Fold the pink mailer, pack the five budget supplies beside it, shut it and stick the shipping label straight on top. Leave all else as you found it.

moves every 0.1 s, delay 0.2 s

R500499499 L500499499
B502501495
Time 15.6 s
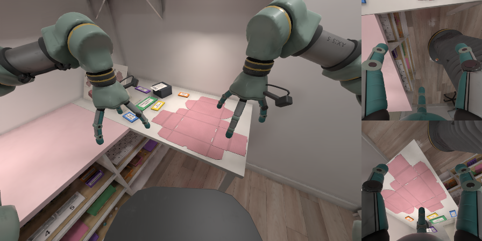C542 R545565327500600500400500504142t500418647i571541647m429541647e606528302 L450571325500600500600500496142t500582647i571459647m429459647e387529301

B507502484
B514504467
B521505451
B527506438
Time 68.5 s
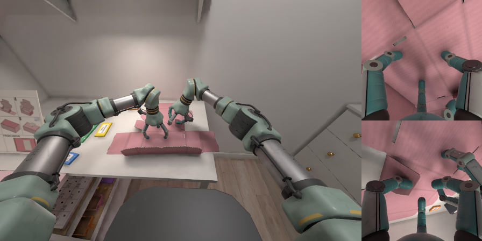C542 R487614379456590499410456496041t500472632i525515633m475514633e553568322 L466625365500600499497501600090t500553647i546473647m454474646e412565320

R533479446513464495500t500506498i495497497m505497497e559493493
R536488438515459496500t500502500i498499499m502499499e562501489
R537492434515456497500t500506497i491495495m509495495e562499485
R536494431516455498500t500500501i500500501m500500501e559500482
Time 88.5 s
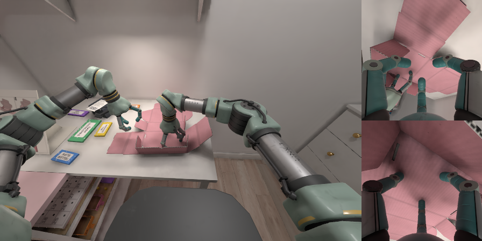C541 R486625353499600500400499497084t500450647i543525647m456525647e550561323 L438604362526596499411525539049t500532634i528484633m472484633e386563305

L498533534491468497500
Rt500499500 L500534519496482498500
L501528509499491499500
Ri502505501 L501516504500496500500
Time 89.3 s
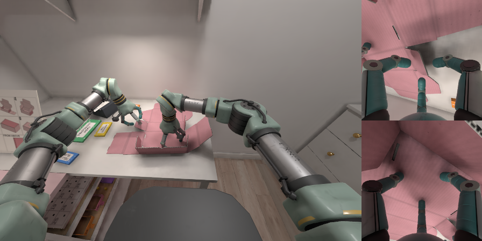C542 R486625353499600500400499497085t500450647i543525646m456526646e550561323 L437620382534594501409533476049t500532634i528484633m472484633e399571313

Rt500499500i502505502m495504501
hold
hold
hold
hold
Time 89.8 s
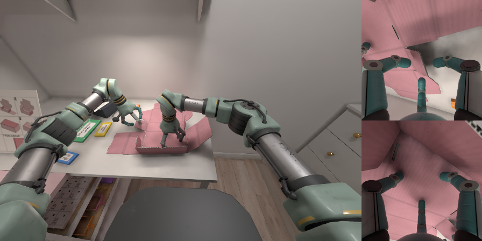C542 R486625353499600500400499497085t500450647i543525647m456525646e550561323 L437621382534594501409533476049t500532634i528484633m472484633e399572313

L500498499
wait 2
Ri502505501 L512501500
L522503501
L526503501
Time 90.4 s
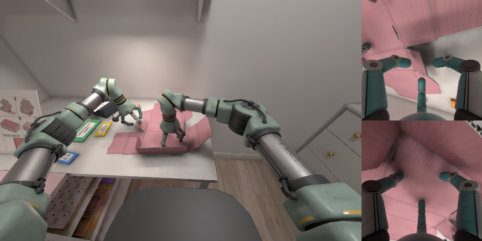C542 R486625353499600500400499497085t500450646i543525647m456525646e550561323 L437620381534594501409533476049t500532634i528484633m472484633e399571313

Rm496504501 L521499500
L517493500
L516489500
Rm496503502 L518486500
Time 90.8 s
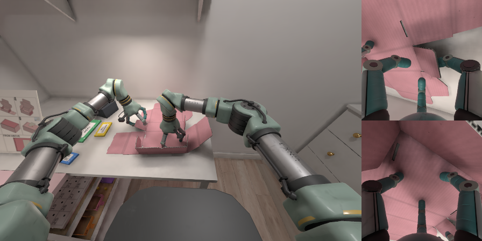C542 R486625353499600500400499497085t500450646i543525647m456526646e550561323 L444621382534594501409533476049t500532634i528484633m472484633e402573314

L519486499t500500499
L520487499
Rt500501500 L520489499
Rm495503501 L521493500500500499500
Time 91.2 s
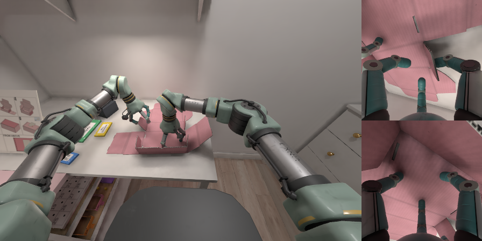C542 R486625353498600500400499497085t500449647i544525647m457525647e550561323 L449617382534594501409533476049t500533634i528484633m472484633e404571316

L522496500500500498500
L522501501500500496500
Rm495503500 L522504501500500493500t500498499
L521508501500500491500
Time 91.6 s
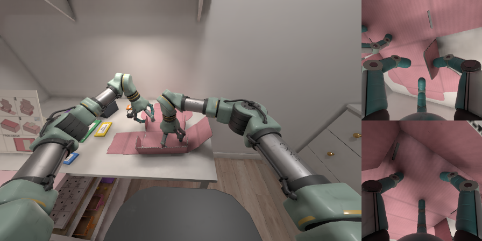C542 R486625353498600501400498497084t500450646i544525647m457525647e550561323 L456615382535594501409534476049t500534633i528484633m472484633e407570318

L520510500501500489500
Ri501505500 L517512500501500490500
L514512500501500492500t500499500
L511513500500500496500
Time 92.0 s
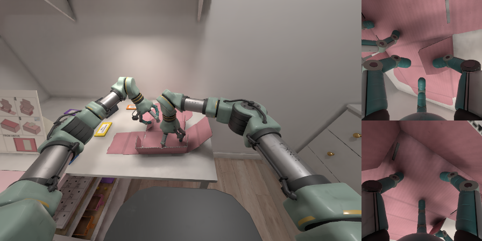C542 R486625353499600500400499497084t500450646i544525647m457525647e550561323 L463618382544590501413543476049t500532633i528484633m472484633e410574318

L509513500500500499500t500500501
Ri501505501 L506510500500500501500
L503505500
hold
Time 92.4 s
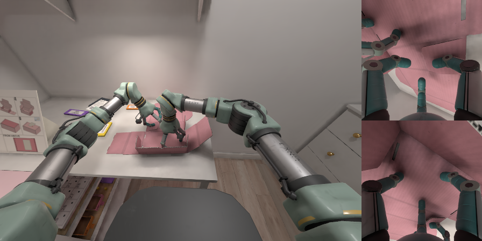C542 R486625353499600501400499497085t500450646i544525646m456525646e550561323 L467622383549587501415548476048t500532633i528484633m472484633e411579317

hold
L497481500500500504500t500499500i498501499m502501499
L494460499500501507500t500495499i493504497m508504497
Rt500500501 L488445499501508511500t500491497i487507494m513508494
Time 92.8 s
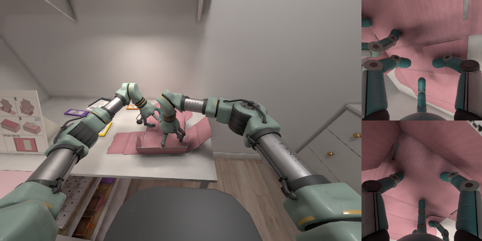C542 R486625353499600500400499497085t500450646i544525646m456525646e550561323 L467622383548588502415547476048t500532633i528484633m472484633e412579318

Rm496502501 L484448497502517512500t500489495i486508492m515508492
Ri501504502 L480465495503531513500t500503501i504498502m496498502
L479482492504543512500t500507502i509495504m491495504
L477494490504550511500
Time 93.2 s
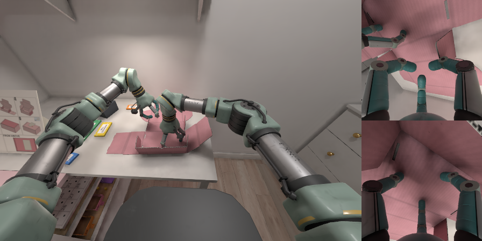C542 R486625353499600500400499497085t500450647i544526646m456526646e550561323 L463607382537593498408536487023t500522630i515491627m484491627e412567320

L476497490505553511500
Ri501504501 L476498490505554511500
L477499490505554511500
L480508491504547509500
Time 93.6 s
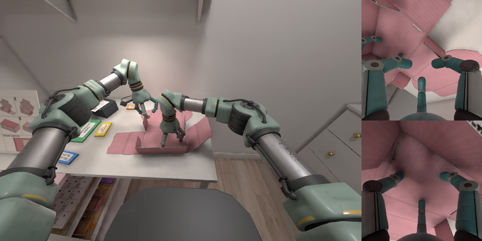C542 R486625353499600500400499497084t500450647i544525647m456525647e550561323 L455605379520597487412523541044t500530632i526485632m474485632e415555322

L484515493503537507500
Rt500500499 L490516496501523505500
hold
L500503499500504501500
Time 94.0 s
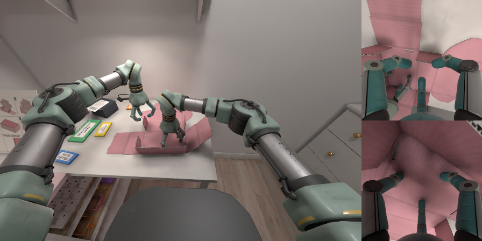C542 R486625353499600500400499497084t500450647i544525647m456525647e550561323 L447607376503599486442513581044t500531632i526485632m474485632e414550322

hold
hold
hold
L501508499
Rt500500501 L501516498
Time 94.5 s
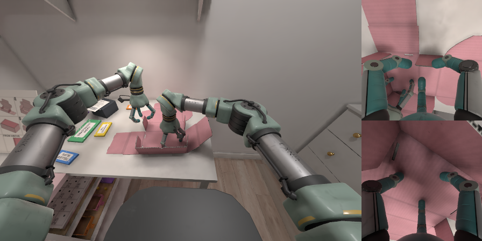C542 R486625353498600500400498497084t500450646i543525647m456525647e550561323 L447609376500599486447512584044t500531632i526485632m474485632e414551322

Rm497502501 L501523498
L501523498
Ri501504500 L501517499
hold
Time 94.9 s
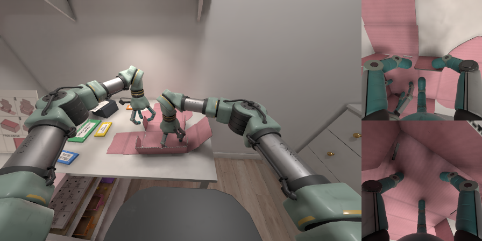C542 R486625353499600500400499497084t500450647i543525647m456525647e550561323 L447614376500599486447512584044t500531632i526485632m474485632e414555322

hold
hold
hold
Lt500497500i496502500m504502500
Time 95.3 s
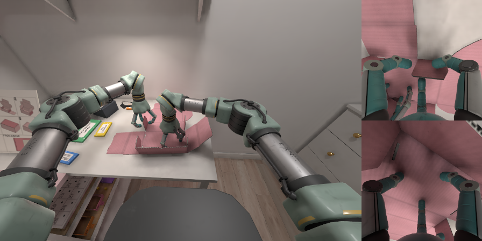C542 R486625353499600501400499497084t500450647i544525646m456525647e550561323 L447618376500599486447512584044t500531632i526485632m474485632e414556322

hold
Lt500496500i496502500m504502500
Lt500495500i496502500m504502500
Rt500499500m497501501 Li496502500m504502500
Ri500504501 Lt500496500i496503500m504502500
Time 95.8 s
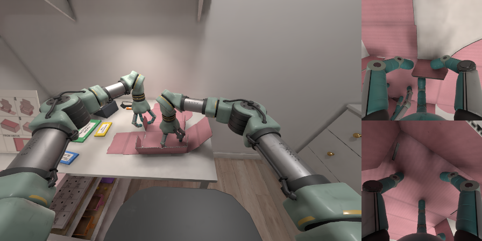C542 R486625353499600501400499497084t500450647i544525646m456525647e550561323 L447618376500599486447512584035t500526632i522487632m478487632e414556322

Lt500497500i496503500m504502500
Lt500497500i496503500m504502500
Lt500497500i496502500m504503500
Lt500496500i496502500m504503500
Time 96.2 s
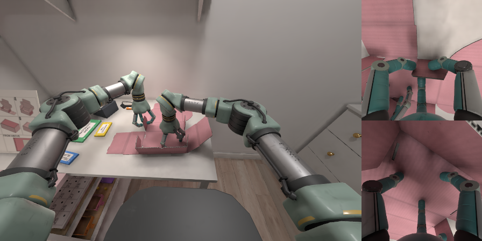C542 R486625353499600501400499497084t500450647i544525646m456525647e550561323 L447618376500599486447512584026t500522632i518490632m482489632e414556322

Lt500496500i496502500m504503500
Lt500496500i496502500m504502500
Lt500496500i496502500m504502500
Ri500505502 Lt500496500i496502500m504502500
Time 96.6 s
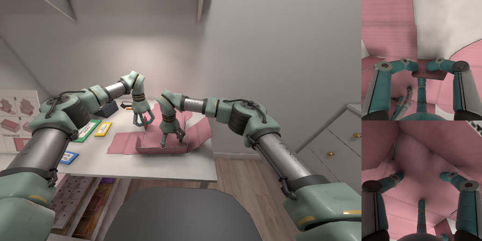C542 R486625353499600501400499497084t500450647i543525646m456525647e550561323 L447618376500599486447512584016t500518633i514492633m487492632e414556322

Rm498502501 Lt500496500i496503500m504502500
Rm498502500 Lt500495500i496503500m504502500
Rt500500499 Lt500495500i495503500m500500499
Lt500498500i495502500m499500500
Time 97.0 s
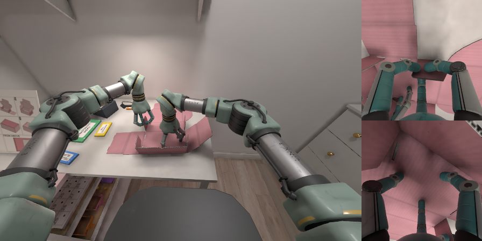C542 R486625353499600500400499497084t500450647i543525647m456525647e550561323 L447618376500599486447512584007t500513633i510495633m491495633e414556322

Lt500498498i495502497m505503497
Lt500492493i488506489m514508489
Rt500500501 Lt500486489i482510481m521512482
Ri501505501 Lt500485488i480510478m522512479
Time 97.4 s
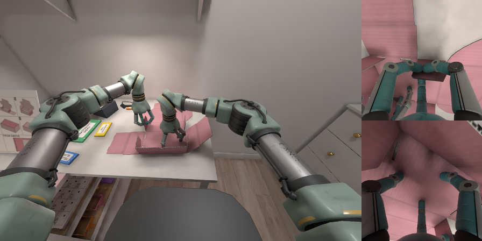C542 R486625353498600499400498497085t500450646i543525647m456525646e550561323 L447618376500599486447512584002t500510632i507498633m491495632e414556322

Rm499501501 Lt500485489i480509480m522513480
Lm522514479
hold
hold
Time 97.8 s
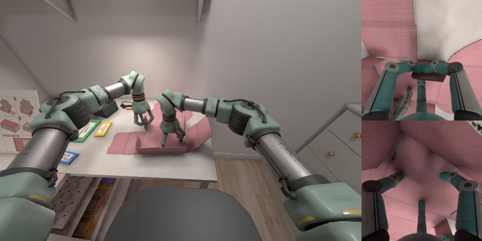C542 R486625353499600500400499497084t500450647i543525647m456525646e550561323 L447618376500599486447512584001t500509631i506499632m491494632e414556322

Rm499501501 L501498498501500500500
Ri501504500 L502497496503500500500
L502497493505500500500e488506495
Re497509499 L502496490507500500500
L502496487508500500500
Rm499501502 L502496484510500500500
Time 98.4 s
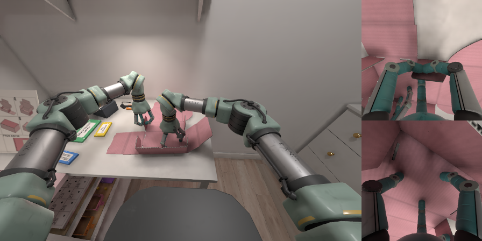C542 R486625353499600500400499497084t500450647i544525646m456525646e550561323 L447618375500599489447509584000t500509631i505499632m491495633e412557321

Ri500505501 L502497481512501500500
L502498478513501500500
Ri498504501 L503500477514501500500m523513478
Ri497504501m494500501 L503502477515500500500
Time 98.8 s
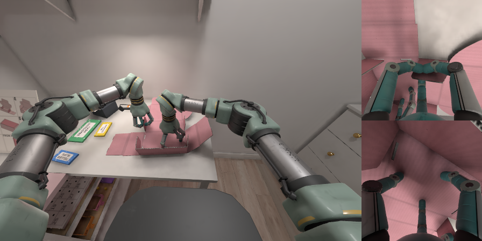C542 R486625352499600501400499497085t500449647i545525646m459526647e550562322 L448617371499600500447499585000t500509631i505500632m491495633e403559317

Rt500501500i496503501m492500501 L503506477515500500500
Rm491500501 L503509478515501500500
Ri495502501m489500501 L503513479514501500500
Rm488500501 L503516481514501500500
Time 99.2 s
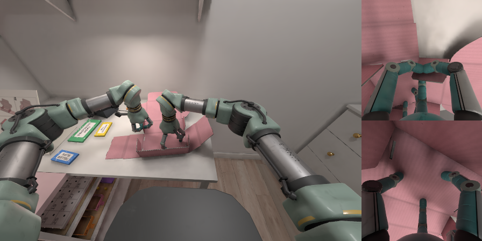C542 R486625352499600500400499496084t500449647i546527647m462526647e550562323 L448617366499598519447484583001t500509631i505500632m490495633e394562311

Ri495502501m488499501 L503519483512501500500
Rt500501500i495501501m488499501 L502521486511501500500
Rm488500500 L502522489508501500500
Rm489500500 L501521492505500501500
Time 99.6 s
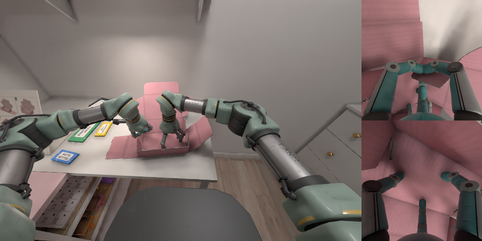C541 R486625353499600500400499496084t500450647i545527647m459525647e550562323 L448619362499593536447469579001t500509631i505500631m489497633e388566307

Ri496500500 L500518496502500501500
L499515499
Rm495500500 L499512501
Ri496498500m496501500
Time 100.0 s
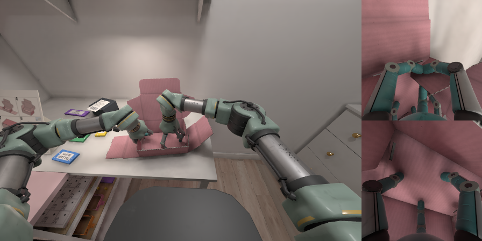C541 R486625353499600500400499496087t500450647i544527647m453525647e549562324 L449623359499589545447461575001t500508630i505499630m489497633e386570304

Rm497501501
Ri496497501m498501501
Rm499501501
Ri496497501m500501501
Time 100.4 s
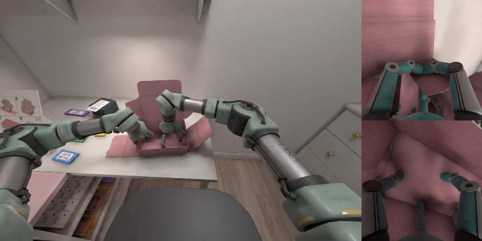C541 R486625353499600500400499497087t500450646i543527646m452524646e549562324 L449624358499589545447461576001t500508630i505499630m489497633e386571304

Ri496496501
Rm501501501
R502501500t500504500m505500500 L499507501
R502487500i496496500 L498508501
R501467500500499499500m505499500 L497509501
R500442499500498499500m505498500 L497509499
R499425497501497500500t500506499i493496499m508496499 Li482509482
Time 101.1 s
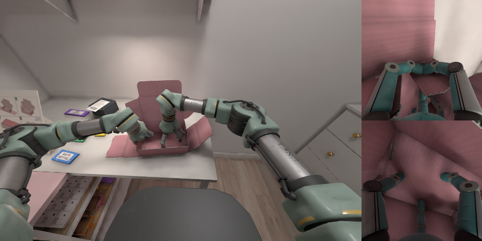C542 R486623353500600500400500497080t500453647i541524647m456525647e550560323 L449625358499589545447461576000t500508630i505499630m489497633e386571303

R498418495500496500500t500516497i481489496m519489496
R506421494501494501500t500499500i501500500m501500500 L499504497
R520429493501490503500
R541447490503486507500i510506502m491505502
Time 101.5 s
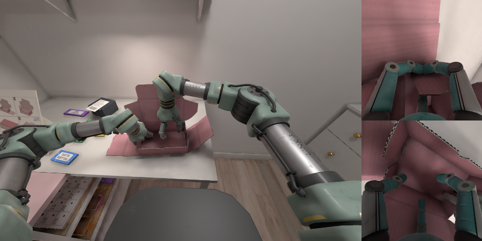C542 R486603352500600500400500495064t500460646i534520646m465520646e550547322 L448626358499589545447461576000t500508630i505499631m489497633e385571302

R561471487504482510500
R575489484504480513500
R581498483504479513500e599525479
R582500483504478514500e595526470
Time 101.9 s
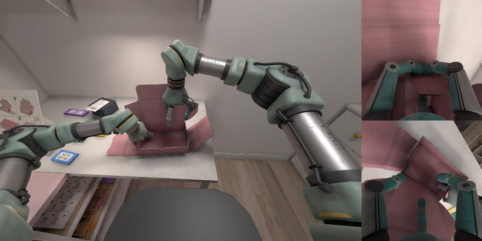C542 R496584350493600503402494480074t500454646i539522647m461522647e564535320 L448626358499589545447461576000t500508630i505499631m489497633e386571302

R582502483505478514500
R581508485505479514500
R579517488505482514500
R572531493505487515500
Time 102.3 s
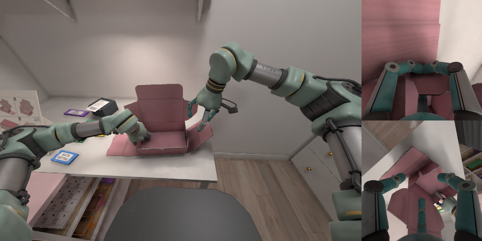C542 R522584345476597504412481456075t500454646i539523647m461522647e597543311 L448626358499589545447461576000t500508630i505499631m489497633e385571302

R561546498504492515500
R542551499503496512500
R518547499502499508500
R500534499501500504500
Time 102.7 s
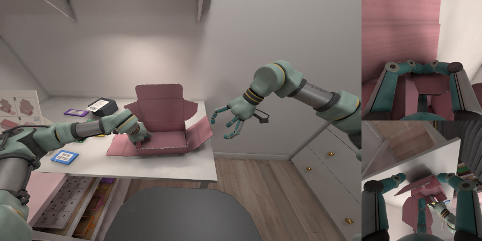C542 R548595342457590505427468440075t500454646i539523647m461522647e623559290 L448626358499589545447461576000t500508630i505499631m489497633e385572302

R491522499
R492512499
hold
R499502499
